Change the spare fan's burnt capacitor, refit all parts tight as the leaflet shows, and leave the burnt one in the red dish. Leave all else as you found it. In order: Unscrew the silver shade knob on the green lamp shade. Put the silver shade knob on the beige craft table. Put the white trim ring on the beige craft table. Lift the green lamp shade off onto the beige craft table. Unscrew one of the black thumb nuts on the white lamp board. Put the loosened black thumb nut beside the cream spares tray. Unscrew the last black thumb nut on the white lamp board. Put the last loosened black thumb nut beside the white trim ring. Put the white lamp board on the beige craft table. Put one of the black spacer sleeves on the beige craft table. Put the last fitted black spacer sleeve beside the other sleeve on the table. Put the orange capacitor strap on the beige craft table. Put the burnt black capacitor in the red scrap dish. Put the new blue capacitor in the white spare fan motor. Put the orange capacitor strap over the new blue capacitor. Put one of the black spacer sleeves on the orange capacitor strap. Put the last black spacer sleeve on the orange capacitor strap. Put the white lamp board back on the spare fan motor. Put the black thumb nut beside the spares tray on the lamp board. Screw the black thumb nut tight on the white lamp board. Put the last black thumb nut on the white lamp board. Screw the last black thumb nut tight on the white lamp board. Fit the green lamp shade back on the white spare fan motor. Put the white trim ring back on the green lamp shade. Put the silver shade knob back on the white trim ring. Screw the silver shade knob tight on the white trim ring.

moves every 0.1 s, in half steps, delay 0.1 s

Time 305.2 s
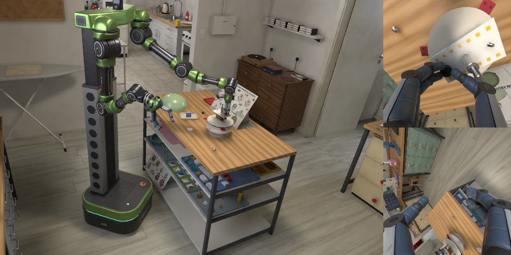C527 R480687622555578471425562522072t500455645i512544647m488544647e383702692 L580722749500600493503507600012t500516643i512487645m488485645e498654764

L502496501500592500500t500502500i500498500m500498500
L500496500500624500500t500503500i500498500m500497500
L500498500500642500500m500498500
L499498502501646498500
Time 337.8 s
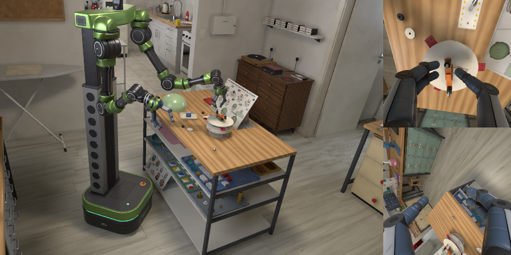C527 R480687623555578471425562522072t500455645i512544647m488544647e383702692 L567718767493600497588508547029t500524646i512478646m488477647e474685780

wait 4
L499498502
hold
hold
L501518502499498498500
L502536501
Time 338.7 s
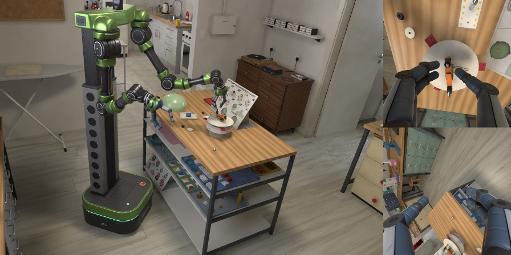C527 R480687623555578471425562522072t500455645i512544647m488544647e383702692 L567718767493600497588508547029t500524646i512478646m488477647e474685780

L502544501
L501540502
L499530502
L496526501
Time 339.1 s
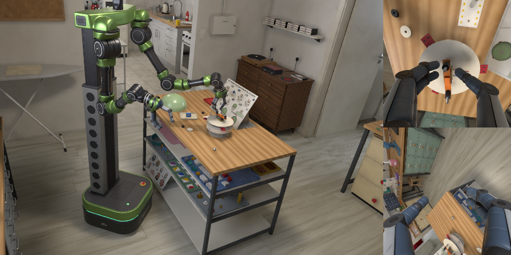C527 R480687623555578471425562522072t500455645i512544647m488544647e383702692 L568723767494600496588507547029t500524646i512478646m488477647e473685780

L498518501
L498514501
hold
L498504501
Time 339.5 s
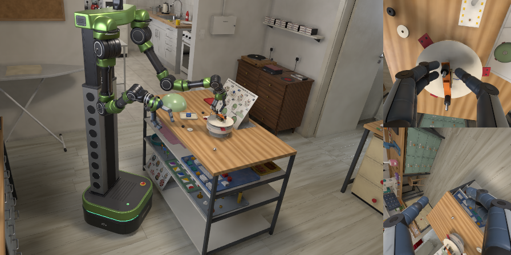C527 R480687623555578471425562522072t500455645i512544647m488544647e383702692 L567727767494600496588507547029t500524646i512478646m488477647e472686780

hold
hold
hold
Lt500496500i500504500m500505500
Lt500489500i500511500m500512500
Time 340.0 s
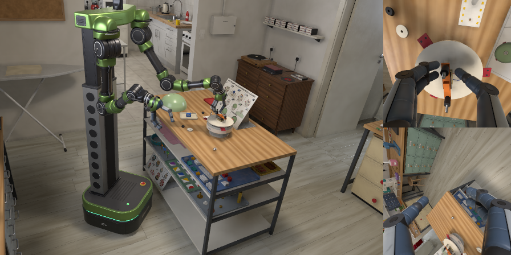C527 R480687623555578471425562522072t500455645i512544647m488544647e383702692 L567728767494600496588507547029t500524646i512478646m488477647e472686780

Lt500496499i500502500m500503499
Lt500498500i500502500m500503500
Lt500498500i500502500m500502500
Lt500495499i500504499m500505499
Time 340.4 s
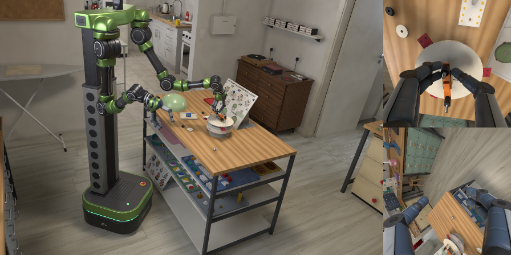C527 R480687623555578471425562522072t500455645i512544647m488544647e383702692 L567728767494600496588507547017t500517645i512483646m488483647e472686780

Lt500497500i500503500m500504500
Lt500499500i500501500m500502500
Lt500497499i500503499m500504499
Lt500493497i500505498m500506497
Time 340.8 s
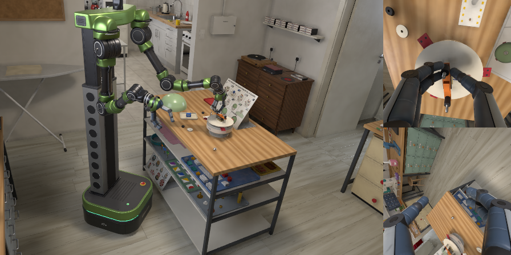C527 R480687623555578471425562522072t500455645i512544647m488544647e383702692 L567728767494600496588507547011t500514645i512486646m488486647e472686780

Lt500492497i500506498m500507497
Lt500496498i500504499m500505498
Lt500497499
L498496501
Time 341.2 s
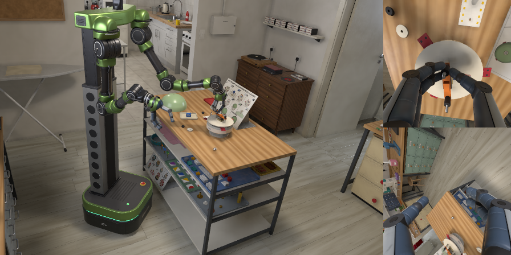C527 R480687623555578471425562522072t500455645i512544647m488544647e383702692 L567728767494600496588507547006t500511644i512488645m488488646e472686780

L498494501
L498490501t500496499
L498486501
L498480501
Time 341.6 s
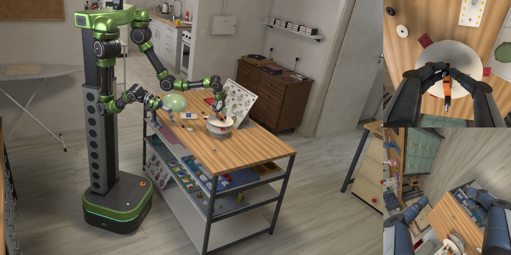C527 R480687623555578471425562522072t500455645i512544647m488544647e383702692 L567727767494600496588507547006t500512644i512488646m488488646e472686780

L496474501
L497468503
L497462503
L499458502
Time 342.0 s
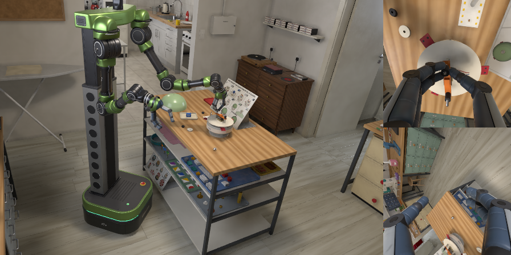C527 R480687623555578471425562522072t500455645i512544647m488544647e383702692 L567724767494600496588507547006t500512644i512488646m488488646e473686780

L498456501
L498464501
L498476501
hold
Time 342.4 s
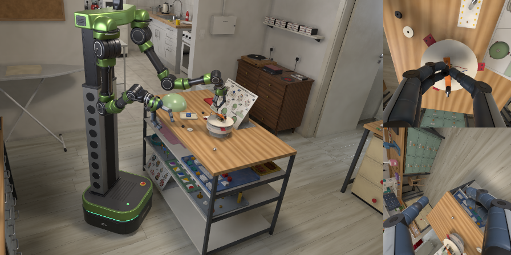C527 R480687623555578471425562522072t500455645i512544647m488544647e383702692 L567718767494600496588507547006t500512644i512488646m488488646e474685780

hold
L498496501
hold
hold
L475484482500494500500
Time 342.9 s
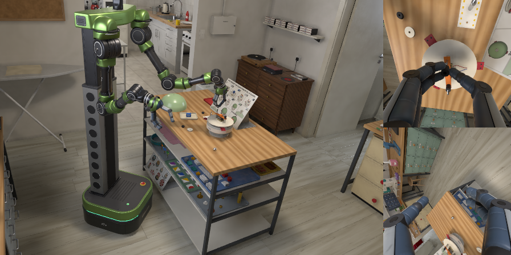C527 R480687623555578471425562522072t500455645i512544647m488544647e383702692 L567716767494600496588507547006t500512644i512488646m488488646e475685780

L448478460500488500500
L421498436501480502500
L403532422502474501500
L395564416502472501500t500495498i500503499m500505499
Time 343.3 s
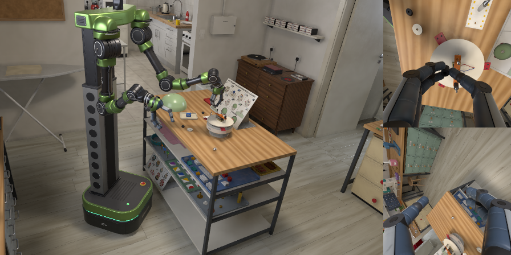C527 R480687623555578471425562522072t500455645i512544647m488544647e383702692 L560715761494600496584507553006t500512644i512488646m488488646e471686778

L395584416502472501500
L398594417502472501500
L400602418501474502500
L406614425501476502500
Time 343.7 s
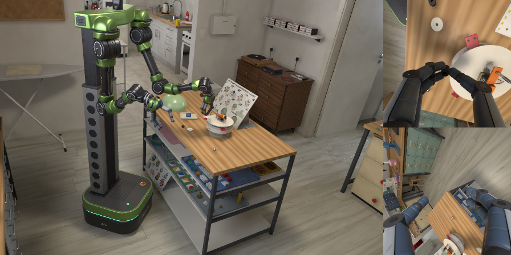C527 R480687622555578471425562522072t500455645i512544647m488544647e383702692 L544728747494600497575507566006t500511644i512488646m488488647e460692775

L417620435500478500500
L433608449500482500500
L451588461500486500500
L462568473500490500500
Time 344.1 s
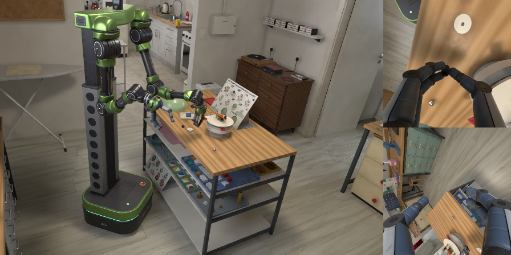C527 R480687622555578471425562522072t500455645i512544647m488544647e383702692 L531746737494600496567506574006t500511644i512488646m488488647e451695773

L472554478500492500500
L477540483
L484530488500496500500
L487520491
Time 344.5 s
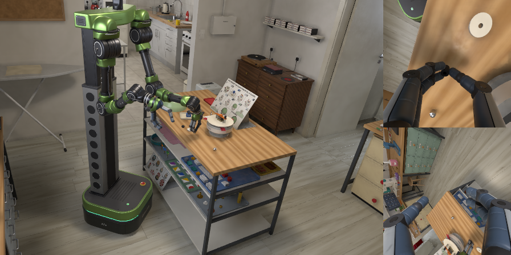C527 R480687622555578471425562522072t500455645i512544647m488544647e383702692 L527754733494600496564506577006t500511644i512488646m488488647e449696773

L492512494
hold
hold
hold
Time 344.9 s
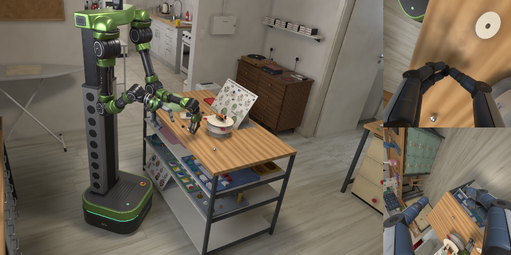C527 R480687622555578471425562522072t500455645i512544647m488544647e383702692 L526757732494600497563506577006t500511644i512488646m488488647e448696772

hold
L497510505496500501500
L497520505492500502500
L497528505
L499528502
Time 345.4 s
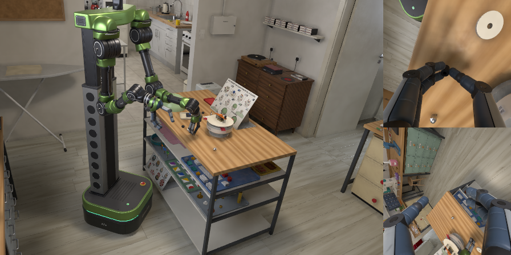C527 R480687622555578471425562522072t500455645i512544647m488544647e383702692 L526759732494600494563508577006t500511644i512488646m488488647e448696773

L499524502
L499518502
L499510502
L499506502
